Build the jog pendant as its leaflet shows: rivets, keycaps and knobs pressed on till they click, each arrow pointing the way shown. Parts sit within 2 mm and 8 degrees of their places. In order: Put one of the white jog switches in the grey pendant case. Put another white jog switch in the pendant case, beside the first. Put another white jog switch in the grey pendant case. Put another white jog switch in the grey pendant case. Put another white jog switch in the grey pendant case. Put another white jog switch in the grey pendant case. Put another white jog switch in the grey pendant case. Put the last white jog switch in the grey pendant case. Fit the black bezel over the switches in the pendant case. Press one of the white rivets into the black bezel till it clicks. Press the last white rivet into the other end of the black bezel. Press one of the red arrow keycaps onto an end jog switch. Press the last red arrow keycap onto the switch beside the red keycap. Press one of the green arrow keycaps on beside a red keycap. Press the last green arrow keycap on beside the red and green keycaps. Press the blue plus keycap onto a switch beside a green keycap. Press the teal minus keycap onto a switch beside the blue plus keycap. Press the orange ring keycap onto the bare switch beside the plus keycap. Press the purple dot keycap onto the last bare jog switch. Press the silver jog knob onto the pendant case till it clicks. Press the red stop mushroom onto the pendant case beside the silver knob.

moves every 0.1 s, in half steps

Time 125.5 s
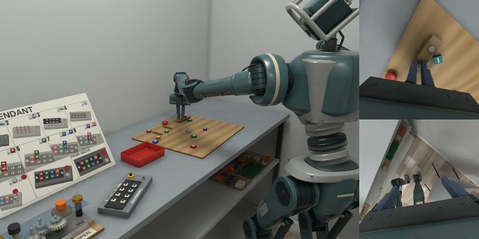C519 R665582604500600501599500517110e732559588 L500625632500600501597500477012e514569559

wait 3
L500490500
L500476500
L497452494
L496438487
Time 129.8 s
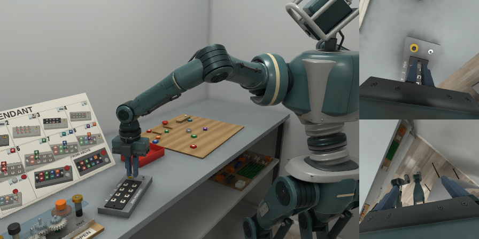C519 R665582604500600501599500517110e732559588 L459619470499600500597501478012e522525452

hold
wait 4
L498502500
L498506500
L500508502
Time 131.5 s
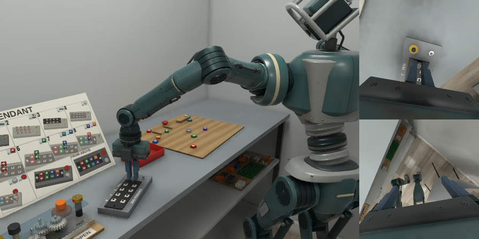C519 R665582604500600501599500517110e732559588 L459622470499600500597501478012e520526452

L498514500
L498514500
L498516500
L500516500
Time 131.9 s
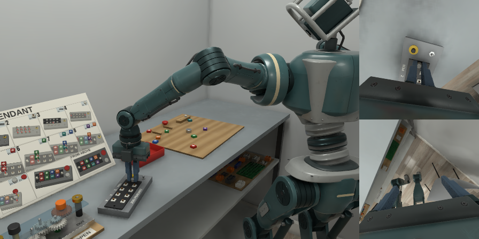C519 R665582604500600501599500517110e732559588 L459623470499600500597501478012e520527453

hold
hold
L498504500500500500514
L498502500500500500508
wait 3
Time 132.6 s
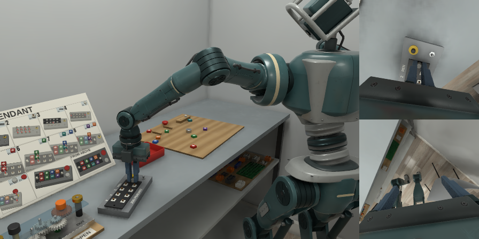C519 R665582604500600501599500517110e732559588 L459623470499600500597501478012e520527453

hold
L500500500
hold
hold
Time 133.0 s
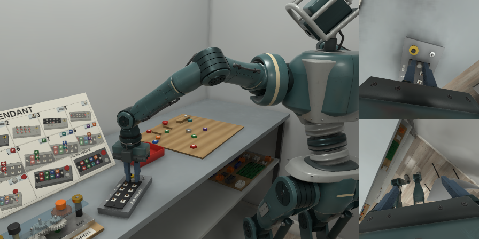C519 R665582604500600501599500517110e732559588 L459624470499600500597501478020e520527453

hold
L500490500
L500480500
L501470506
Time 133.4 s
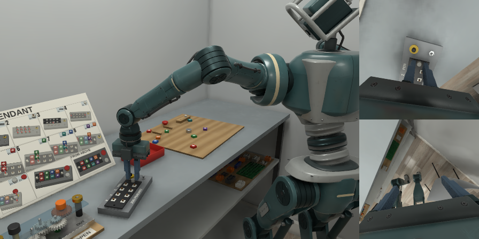C519 R665582604500600501599500517110e732559588 L459621470499600500597501478020e520526453

L505466515500500498508
L513476542
L520490570e494486513
L526498591
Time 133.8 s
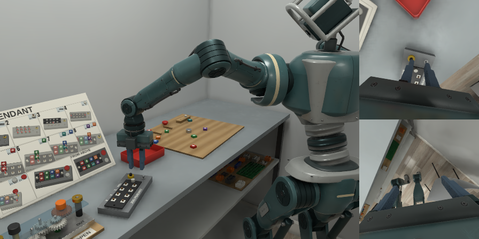C519 R665582604500600501599500517110e732559588 L462616481499600500597500478028e521522454

L527500599
L530500602
L530502604
L530502602
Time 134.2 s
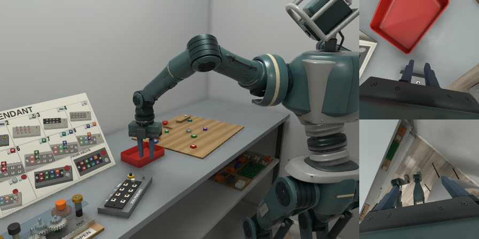C519 R665582604500600501599500517110e731559588 L468617503499600500597500478028e515519461

L529500600e467510534
L528500603
L528500605
L530500602
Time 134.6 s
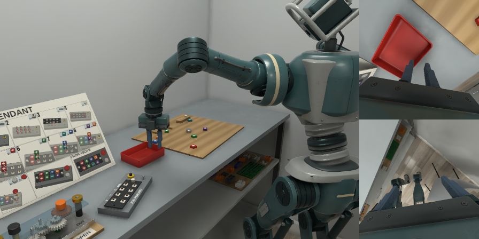C519 R665582604500600501599500517110e732559588 L474617525500600500597500478028e508521469

L528500603
L528500603
L528500603
L528500603
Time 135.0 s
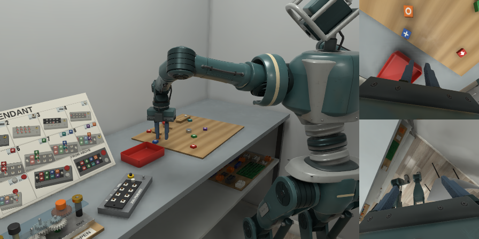C519 R665582604500600501599500517110e732559588 L480617547500600500598500478028e500529480

L528500603
L528500605
L528500605500500502500
L528500605
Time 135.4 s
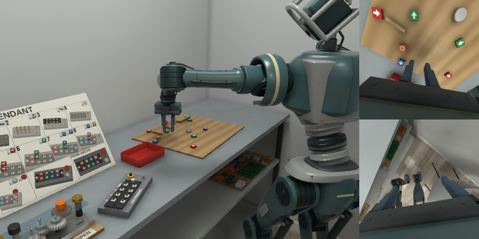C519 R665582604500600501599500517110e732559588 L486617569500600500598500478028e494543494

L528498605
L528498605
L528500605e507560598
L528500603e515548599
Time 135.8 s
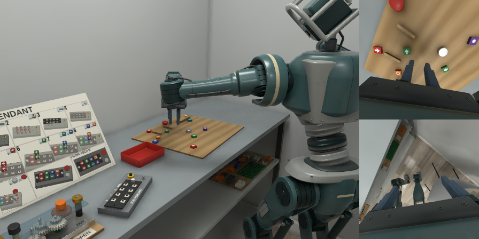C519 R665582604500600501599500517110e732559588 L492617591500600500598500478028e493559514

L528498603502500502500
L530500604
L528500605
L528500605
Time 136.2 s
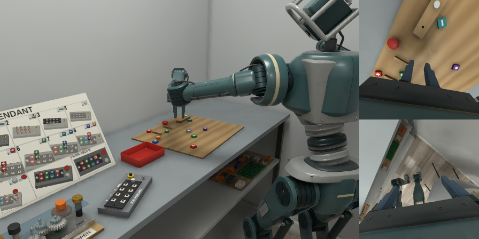C519 R665582604500600501599500517110e732559588 L499617613500600500598500478028e499566536

L528500603
L528500605
L528500603
L524506591
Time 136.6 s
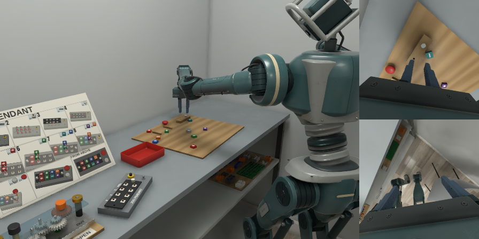C519 R665582604500600501599500517110e732559588 L505617635501600500598499478028e513566558

L517512574
L509520543
L503524520
L497520505
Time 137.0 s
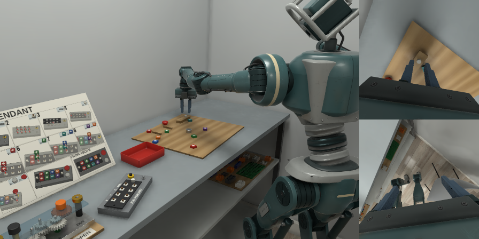C519 R665582604500600501599500517110e732559588 L507621643500600500598500478028e525563570

L498512502
hold
hold
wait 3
L500506500
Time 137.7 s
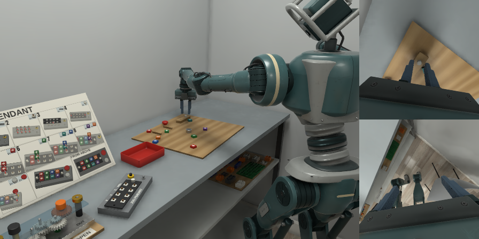C519 R665582604500600501599500517110e732559588 L507622643500600500598500478028e525564570

L500512500500498500500
L500516500
L500518500
L500514498
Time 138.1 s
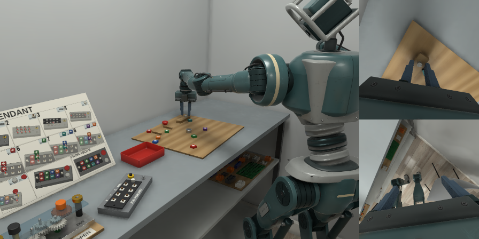C519 R665582604500600501599500517110e732559588 L507624643500600500598500479028e526565570

L500510500
hold
hold
L500498500
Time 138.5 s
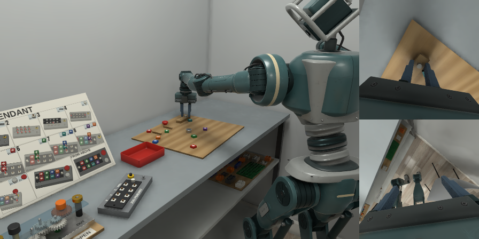C519 R665582604500600501599500517110e732559588 L507626643500600500598500479028e526565570

L500498500500500500473
hold
L500500500
hold
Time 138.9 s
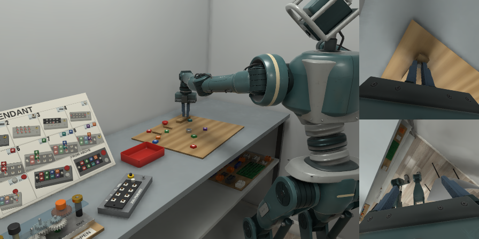C519 R665582604500600501599500517110e732559588 L507626643500600500598500479013e526565570

hold
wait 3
L500490500
L500476498
L499452494
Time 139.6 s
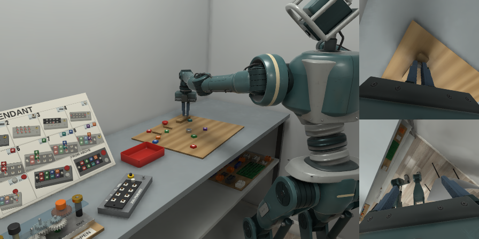C519 R665582604500600501599500517110e732559588 L507624643500600500598500479011e525565570

L496438487
L489446459
L482468430
L476488407
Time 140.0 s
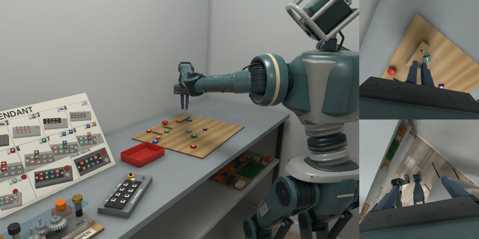C519 R665582604500600501599500517110e732559588 L505613635499600501598501479011e514564560

L472498397
L472502393
L472502393
L471502391
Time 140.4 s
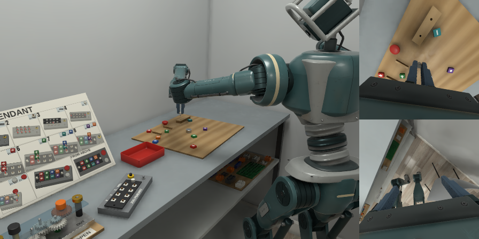C519 R665582604500600501599500517110e732559588 L499612616499600501598501479011e500565538

L471502391
L473502391
L474502395
L472502393
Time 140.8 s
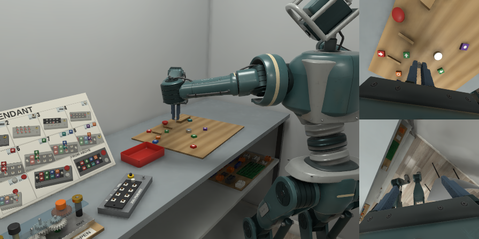C519 R665582604500600501599500517110e732559588 L493612590499600501598501479011e493558515

L472502393
L471502391498500498500
L472500395
L472500397
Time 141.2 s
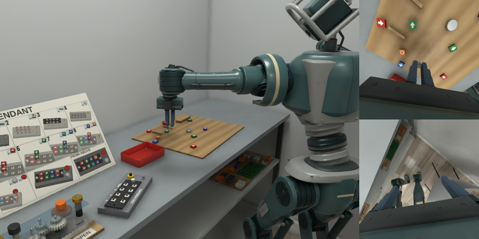C519 R665582604500600501599500517110e732559588 L487612568499600500598501479011e493544495

L472500395
L472500393500498498500
L472500393
L472500395e540450438
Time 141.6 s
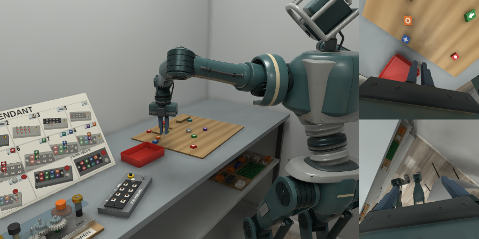C519 R665582604500600501599500517110e732559588 L481612548500600500598500480011e501528479

L472500395e541462442
L472500397e542466448
L472500397e543472452
L472500395e541480454
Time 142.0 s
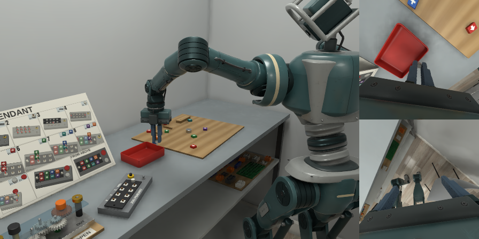C519 R665582604500600501599500517110e732559588 L475612523500600500598500479011e510520468

L472500395e539486457
L470500396e536492459
L470500396
L472500395
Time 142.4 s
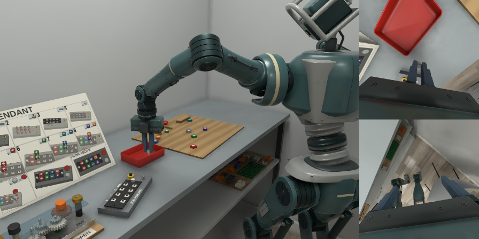C519 R665582604500600501599500517110e732559588 L469612504500600500598500480011e517518459

L472500397
L472500397
L470500398500500500500e522520472
L470500396e520526472
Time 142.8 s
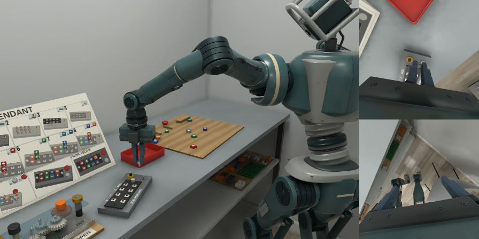C519 R665582604500600501599500517110e732559588 L464612481500600500598500480011e523521453

L470500396
L470500396
L470500398
L470500396
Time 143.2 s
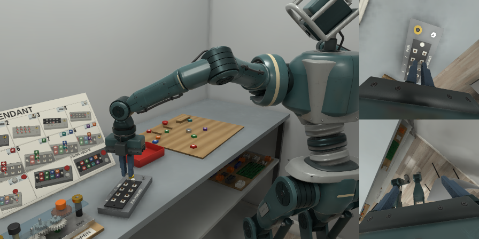C519 R665582604500600501599500517110e732559588 L457612456500600500598500480011e525527449

L470502398
L475510415
L481518434
L488524464
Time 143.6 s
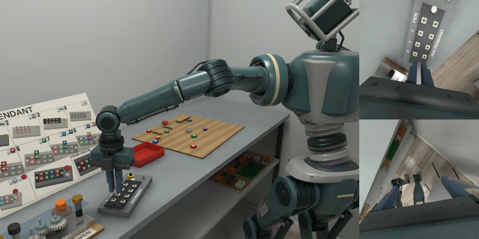C519 R665582604500600501599500517110e732559588 L452614438500600500598500480011e522535449

L495526485
L497520496
L500510500
L500504500
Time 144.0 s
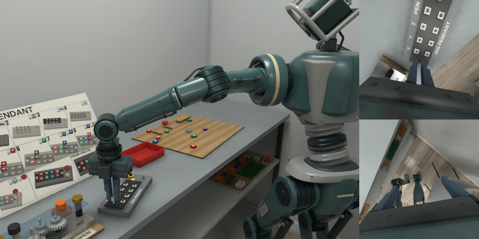C519 R665582604500600501599500517110e732559588 L451618435500600500598500480011e521538449

hold
hold
hold
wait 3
L502504502
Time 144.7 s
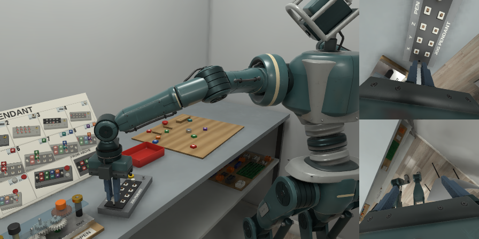C519 R665582604500600501599500517110e732559588 L451619435500600500598500480011e521538449

L503508504
L502508502
L500508500
L500508500
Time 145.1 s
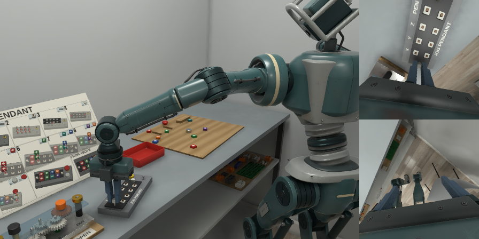C519 R665582604500600501599500517110e732559588 L452620436500600500598500480011e521539449

L500508500
hold
L500502500500500500500
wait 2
L500506500
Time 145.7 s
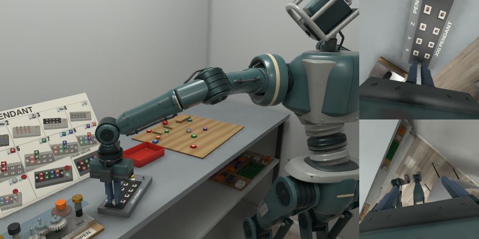C519 R665582604500600501599500517110e732559588 L451621436499600499598500480011e521539449

L500510500
L500512500
L500514500
L500516500
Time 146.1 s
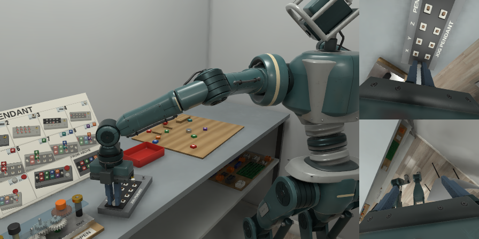C519 R665582604500600501599500517110e732559588 L451622436499600500598501480012e520540449

L500518500
hold
hold
hold
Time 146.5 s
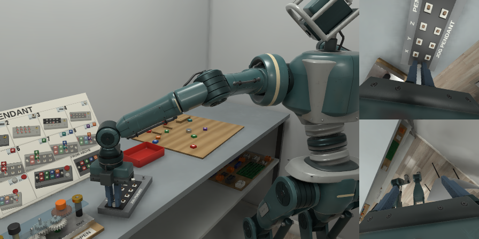C519 R665583604500600501599500517110e732559588 L451623436499600500598501480012e520541449

L500506500500500500515
L500502500500500500508
hold
hold
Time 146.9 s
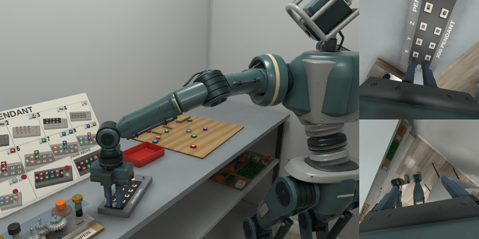C519 R665582604500600501599500517110e732559588 L451624436499600500598501480020e520541449

hold
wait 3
L500490500
L500478502
L499456504500502500500
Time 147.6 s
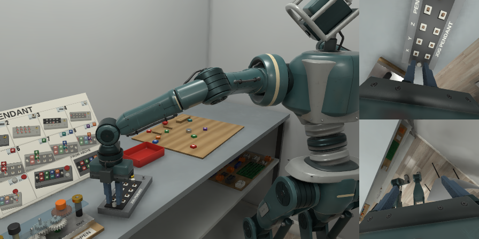C519 R665582604500600501599500517110e732559588 L451621436499600499598501480020e521539449

L496442511500504500516
L483450533500512500500
L472470560500520498500e483488519
L461488582500526498500e472500527
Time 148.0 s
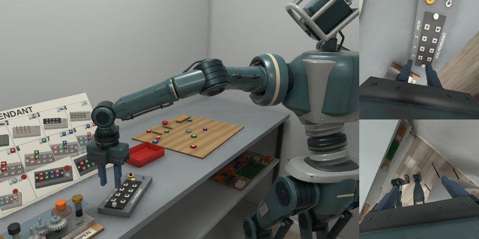C519 R665582604500600501599500517110e732559588 L448612443499600499596501472036e519534451

L458498588500530500500
L458500588500530500500
L463500579502526500500
L473500557502518500500
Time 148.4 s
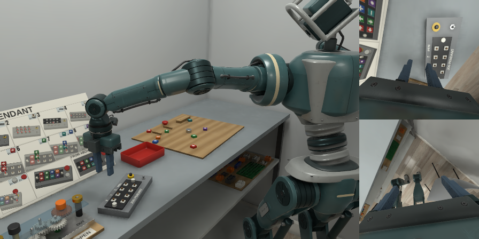C519 R665582604500600501599500517110e732559588 L439611463500600500587500451036e512535459

L485500531500512500500
L494500511
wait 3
L500500500
hold
hold
